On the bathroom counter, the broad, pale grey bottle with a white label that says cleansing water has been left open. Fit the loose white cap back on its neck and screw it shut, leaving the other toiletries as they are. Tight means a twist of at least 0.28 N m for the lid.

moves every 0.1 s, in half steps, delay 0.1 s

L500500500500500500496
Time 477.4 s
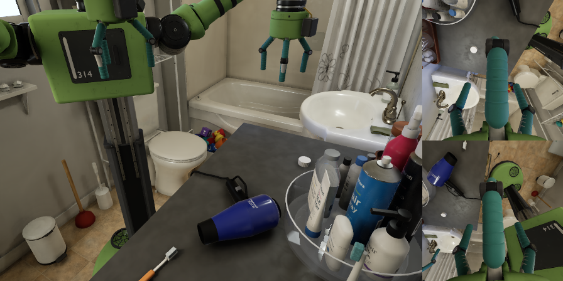C531 R455539380500600500404500472102e392504361 L544553414500600500404500472102e532500483

L508510503500496500500
L518524509500492500492
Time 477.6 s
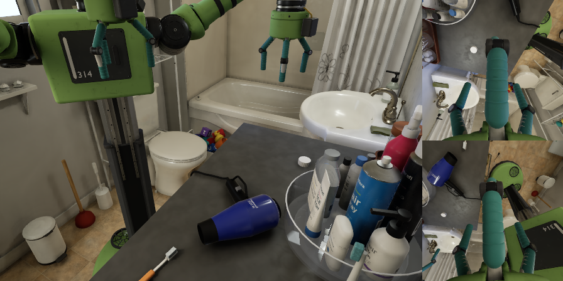C531 R455539380500600500404500472102e392504361 L544553414500600500404500472098e532500483

L532542513500484500500
L545554515500476500497
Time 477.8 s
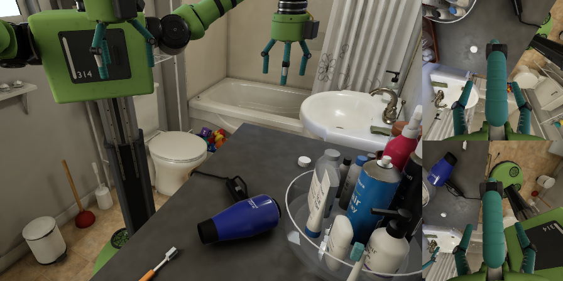C531 R455539380500600500404500472102e392504361 L546555415500600500405500469094e532501483

L551562516500466500500
L550566518500460500496
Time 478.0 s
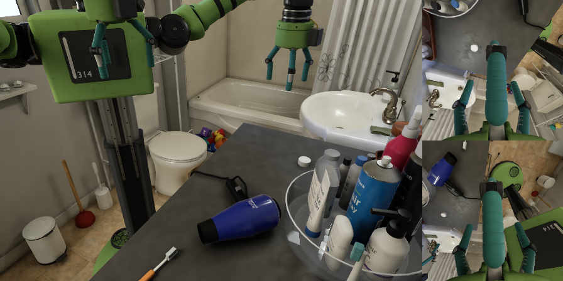C531 R455539380500600500404500472102e392504361 L550560416500600500407500462090e533502484

L547568519500456500500
L545570519500454500496
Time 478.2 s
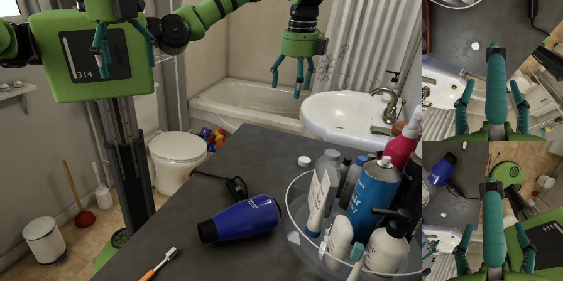C531 R455539380500600500404500472102e392504361 L553564417499600500411499454086e533503484

L545572519501454498500
L546572517501452498496
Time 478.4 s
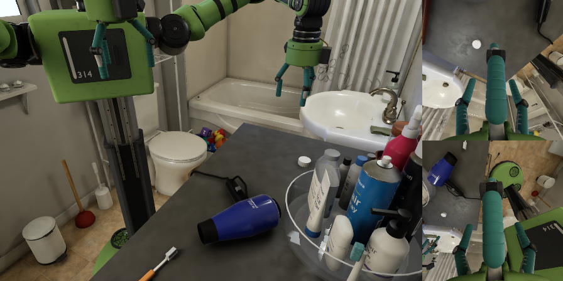C531 R455539380500600500404500472102e392504361 L558571419499600500420499440082e534504485

L545572515501454498500
L545570512498452499497
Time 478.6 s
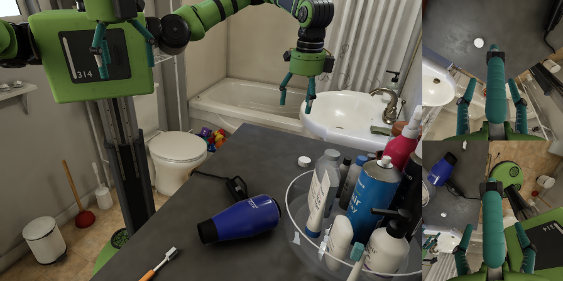C531 R455539380500600500404500472102e392504361 L560576421499600500427500432077e535505484

L542574513498454499500
L540576511498454499496
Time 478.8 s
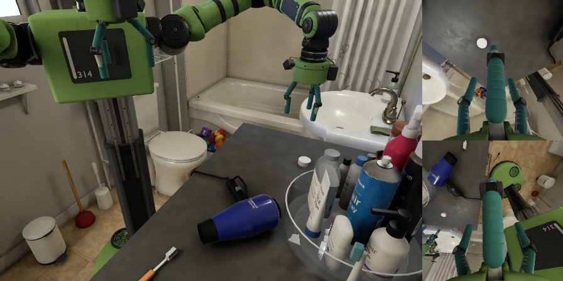C531 R455539380500600500404500472102e392504361 L565583422499600500440499420074e536507483

L536578511501454498500
L534580510501454498500
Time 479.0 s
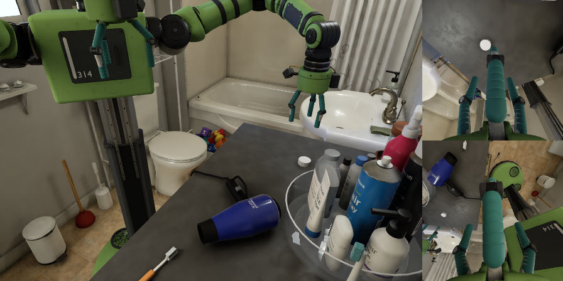C531 R455539380500600500404500472102e392504361 L568590423499600499451499413070e537509482

L530582509501456498500
L522584510500462500500
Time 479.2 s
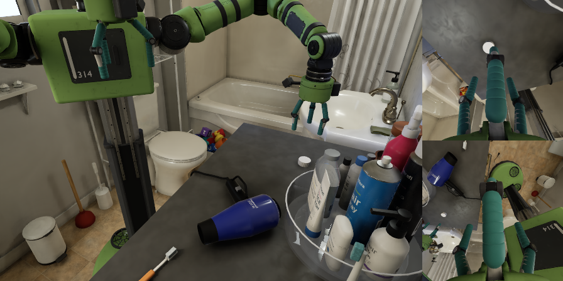C531 R455539380500600500404500472102e392504361 L571597424500600500463500407070e539512480

L515578507500472500500
L508564505500480500500
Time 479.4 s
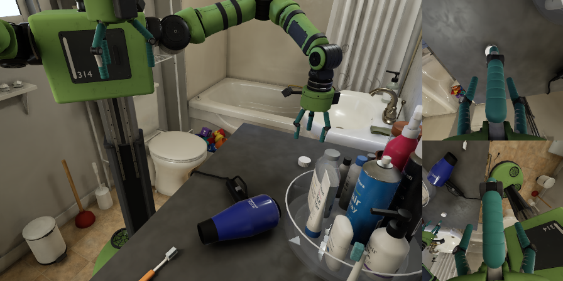C531 R455539380500600500404500472102e392504361 L573604425500600500474500403070e541515479

L505542503498488499500
L502522501
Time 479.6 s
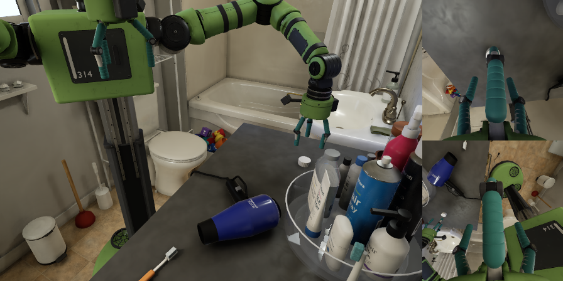C531 R455539380500600500404500472102e392504361 L574609425499600500479500402070e542519478

L500508500
hold
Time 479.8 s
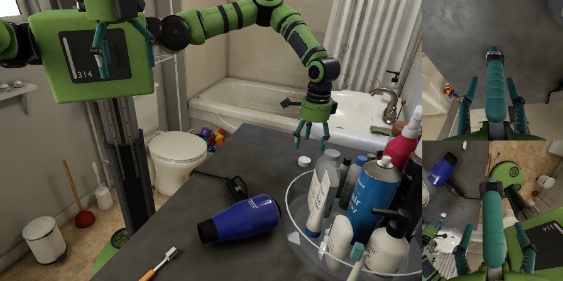C531 R455539380500600500404500472102e392504361 L574611425500600499481499402070e542520477

hold
L500502500500500500490
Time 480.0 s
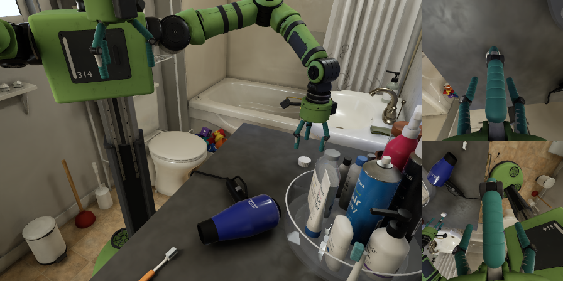C531 R455539380500600500404500472102e392504361 L574611425500600499481499402070e542520477

L498518499
L496538500
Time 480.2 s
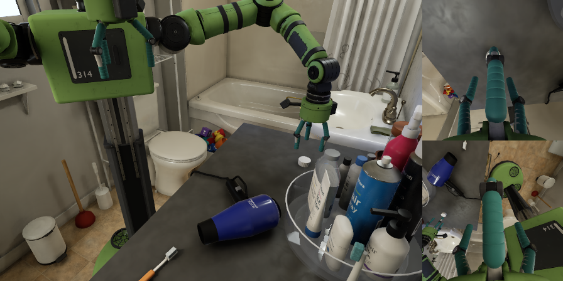C531 R455539380500600500404500472102e392504361 L574611425500600499481499402063e542520477

L496558500
L497568498
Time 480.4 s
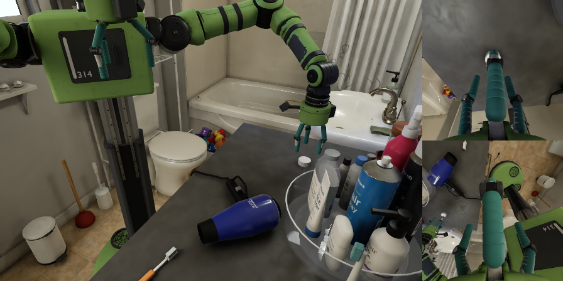C531 R455539380500600500404500472102e392504361 L574615425500600499481499402060e543521477

L497564498
L498552499
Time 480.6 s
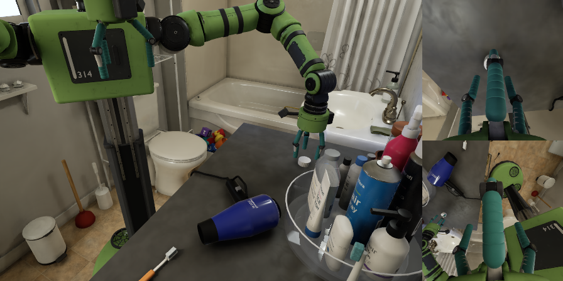C531 R455539380500600500404500472102e392504361 L573621425500600499481499402060e543524476

L500532500
hold
